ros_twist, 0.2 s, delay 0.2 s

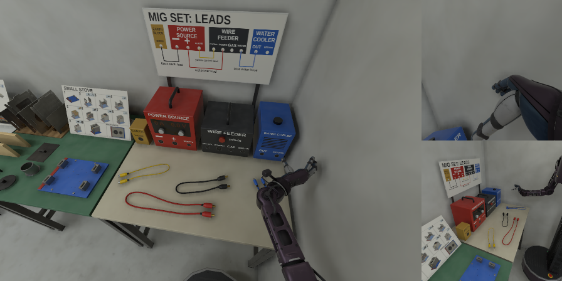R 537 -269 286, 96 -22 -14, -15 -91 37, 81, tips 13 -10 103, 18 89 104, 3 89 105, -11 90 102, -24 88 86. Base. Head 7 48. Camera 128 7 814, 66 8 -75, 12 -99 0

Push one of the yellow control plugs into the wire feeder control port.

twist: {linear: {x: -0.023, y: 0.085, z: -0.014}, angular: {x: -0.02, y: 0.18, z: 0.26}}
gripper: {position: 0.081}
thumb: {thumb_x: 0.000, thumb_y: 0.000, thumb_z: 0.000}
index: {index_x: 0.000, index_y: 0.000, index_z: 0.000}
middle: {middle_x: 0.000, middle_y: 0.000, middle_z: 0.000}
ring: {ring_x: 0.000, ring_y: 0.000, ring_z: 0.000}
little: {little_x: 0.000, little_y: 0.000, little_z: 0.000}
cmd_vel: {linear: {x: 0.000, y: 0.000}, angular: {z: 0.00}}
head: {pan: 0.00, tilt: 0.00}
